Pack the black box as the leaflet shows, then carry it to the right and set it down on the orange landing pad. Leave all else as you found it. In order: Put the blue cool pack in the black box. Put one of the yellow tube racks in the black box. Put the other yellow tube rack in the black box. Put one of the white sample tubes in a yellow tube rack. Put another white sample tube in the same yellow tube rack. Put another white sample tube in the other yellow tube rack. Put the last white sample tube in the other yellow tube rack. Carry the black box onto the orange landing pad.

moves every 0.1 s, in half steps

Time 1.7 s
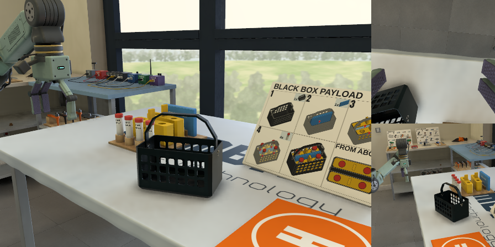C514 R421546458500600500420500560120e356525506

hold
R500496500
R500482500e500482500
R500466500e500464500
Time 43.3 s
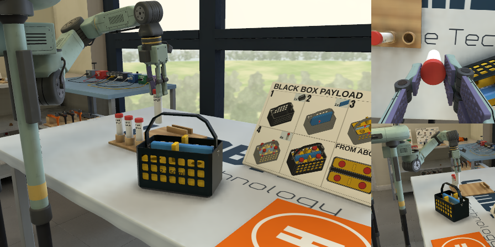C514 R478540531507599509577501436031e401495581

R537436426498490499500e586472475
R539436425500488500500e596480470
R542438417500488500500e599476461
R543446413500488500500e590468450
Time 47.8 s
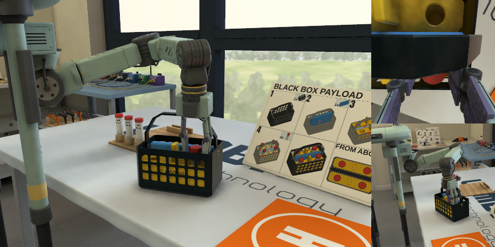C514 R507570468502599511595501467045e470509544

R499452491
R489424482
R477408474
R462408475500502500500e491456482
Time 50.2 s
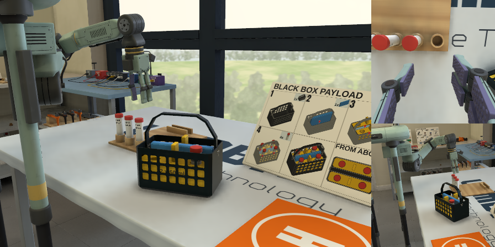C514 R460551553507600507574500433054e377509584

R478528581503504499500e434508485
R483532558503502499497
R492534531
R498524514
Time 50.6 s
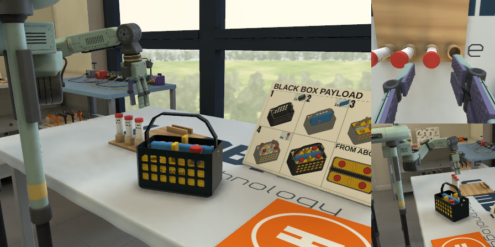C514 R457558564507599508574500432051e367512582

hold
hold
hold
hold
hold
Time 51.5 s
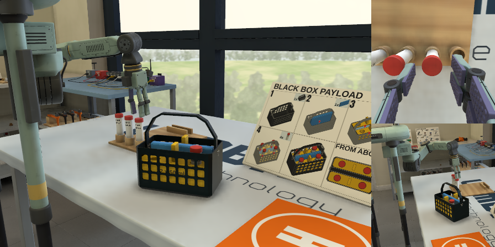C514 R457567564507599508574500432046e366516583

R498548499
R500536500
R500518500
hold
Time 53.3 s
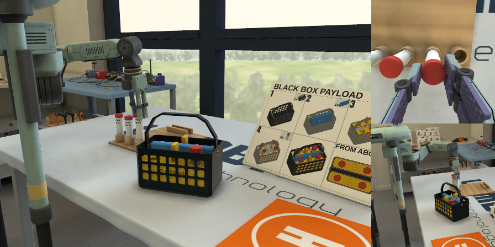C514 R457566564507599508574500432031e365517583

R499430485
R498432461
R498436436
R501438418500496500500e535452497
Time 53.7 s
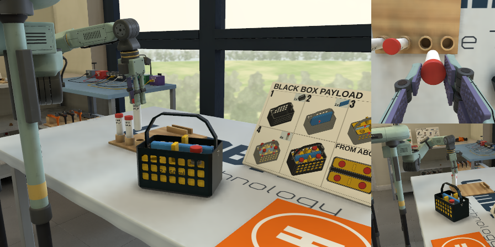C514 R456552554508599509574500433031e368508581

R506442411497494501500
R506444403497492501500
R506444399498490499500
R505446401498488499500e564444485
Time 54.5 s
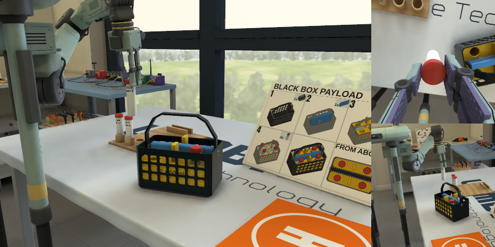C514 R459530512506599510584500446031e398488577

R513468389499486502500e640482470
R513474391497488501500e636484456
R511480394498486499500e629488446
R516488400498484499500e623494439
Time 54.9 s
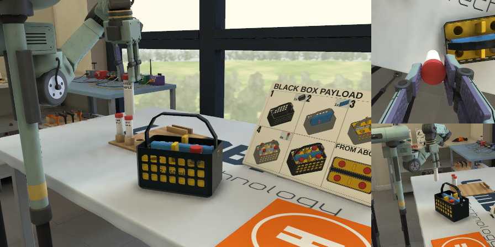C514 R461525489505599510589500455031e427484568

R526498414498484499500e592488438
R539512437498486499500e576502449
R551526460498486499500e558512464
R564544483498488499500e542520482
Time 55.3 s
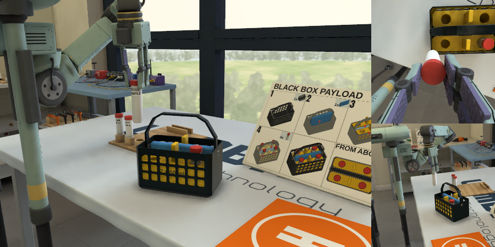C514 R470528477503599510594501465031e445483557

R567554501e527524496
R547554509499498497500e516524503
R525548508e508520509
R511530506e504514508
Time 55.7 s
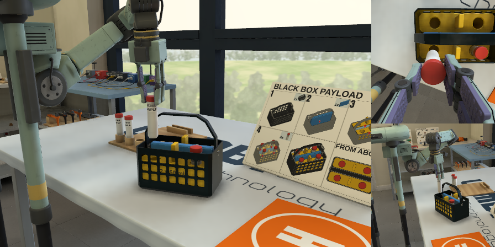C514 R479539477504599510594500467031e449488556

hold
hold
R499500502
R499504502
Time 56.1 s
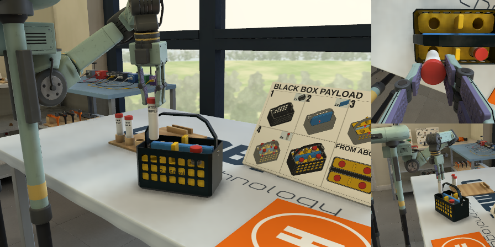C514 R479539478504599510594500467031e449489557

R500522500
R500542500
R500554500
R499554502499500497500
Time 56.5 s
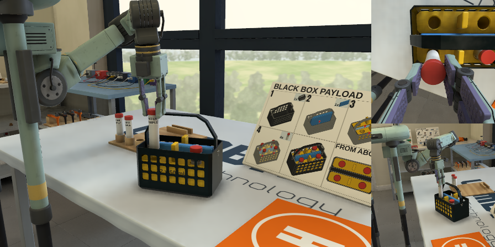C514 R479549478504599510594500467031e450491558

R501546503
R502536501e511524506
R500542500e525550506
R501554498e530558506
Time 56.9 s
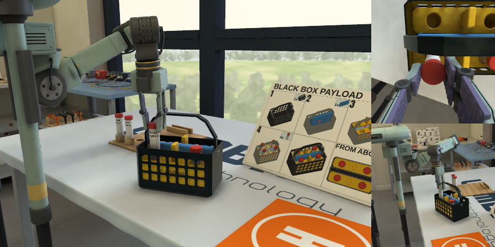C514 R479558478505599510594499467031e453498559

R501560498e522544503
R497560497
R498548499
R502532501
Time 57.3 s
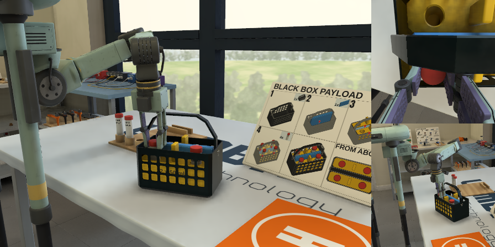C514 R479570478505599510594499467031e457505560

hold
hold
R500500500
hold
R500500500500500500515
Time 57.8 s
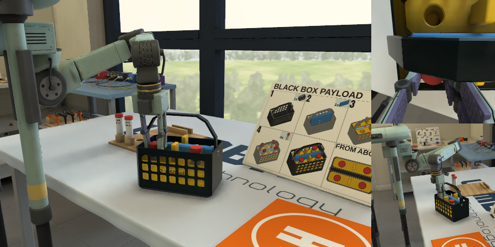C514 R479571478505599510594499467031e457506560

hold
hold
hold
hold
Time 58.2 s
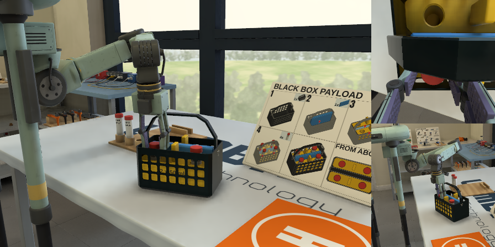C514 R479571478505599510594499467046e457505560

hold
R500496500
R499476497
R497450495
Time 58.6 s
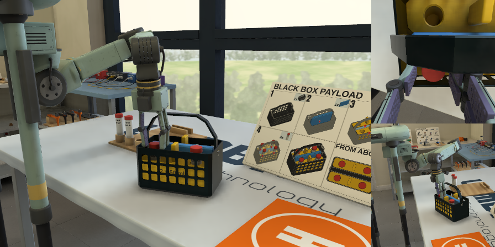C514 R479567477505599510594499467046e457504560

R495420490
R491400489e492460485
R484396493499502502500e487462489
R476406503499504502500e481470500
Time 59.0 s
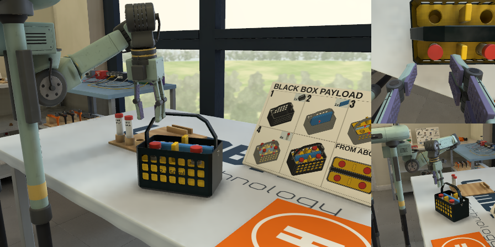C514 R476546476505599509594498466046e454496558

R470428526497508503500
R469450551496512505500
R468474578494514506500
R471494596494514506505e413534579
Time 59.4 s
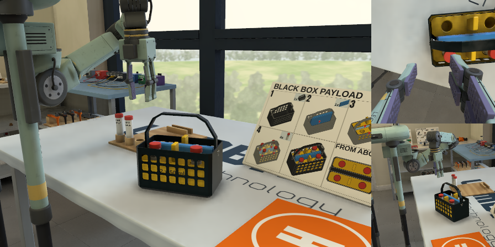C514 R470537488503600504591499458046e445498567

R472510606494514504500e387526577
R470516610496514505500e374526570
R468522611496512505500e361524560
R468526611496512505500e349512543
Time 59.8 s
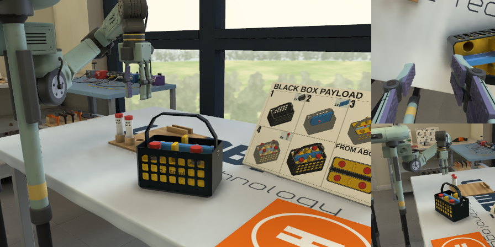C514 R463541511500600500586500450051e418504582

R469526608496512505500e353506525
R470522604497512503500e368508511
R470518606497510503500e372502498
R467518607497510503500e378494485
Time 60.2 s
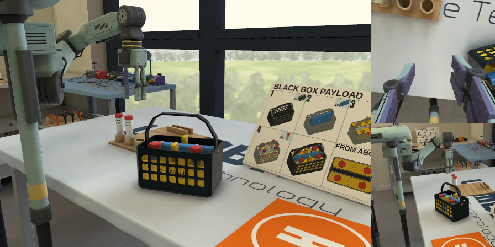C514 R457546534497600496582500443051e388506585

R469518608497512503500e396492478
R473518609497512503504e416502481
R475518610497512503500e439504482
R474520611497512503500e445502482
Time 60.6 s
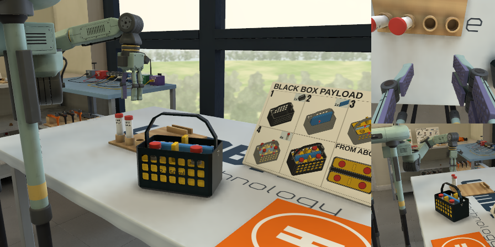C514 R450550558495600493576499435055e369507581

R472524605499508504497e458506486
R473528590499506502500e463496484
R481534565e473496487
R490534537
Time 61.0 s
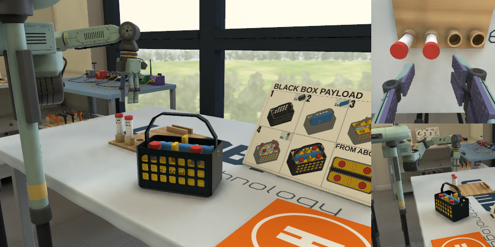C514 R445556575493599491574499433052e360507578

R499522515
hold
R500500500
R500500500
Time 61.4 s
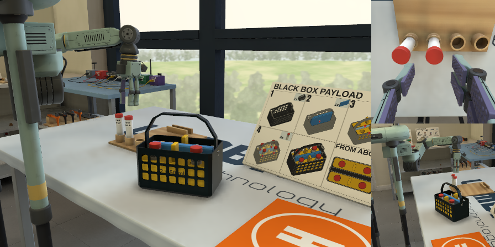C514 R445558576493599492574500433052e360508578

R500504500502500501503
R501520498
R501538496500500500494
R503552497
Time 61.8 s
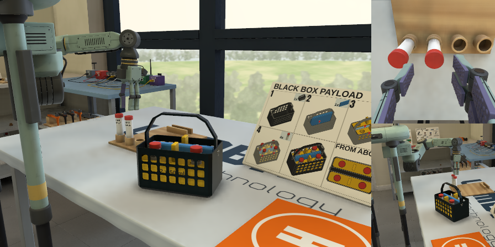C514 R445563575493599492574500433052e360510578

R504558499500500500490
R503548499
R501534498
hold
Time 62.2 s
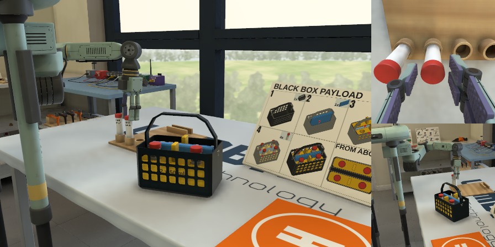C514 R446573575493599493574500433044e360514580

R500506500
hold
R500500500500500500478
hold
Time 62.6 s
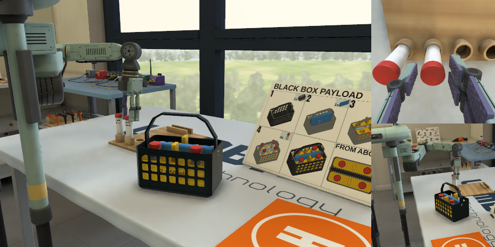C514 R446573575493599493574500433043e360514580

hold
hold
hold
hold
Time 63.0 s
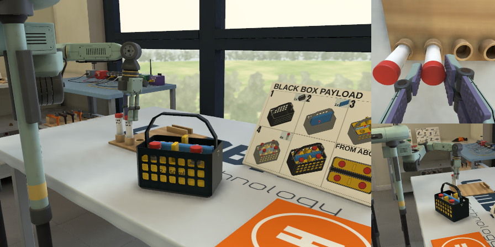C514 R446573575493599493574500433031e360514580

hold
hold
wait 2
R501478498
R502454494
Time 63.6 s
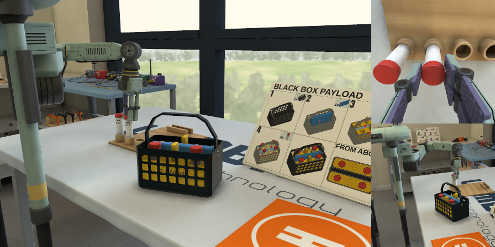C514 R446571575493599493574500433031e360514580

R506440487
R514440477
R534450461
R552462443498498499500
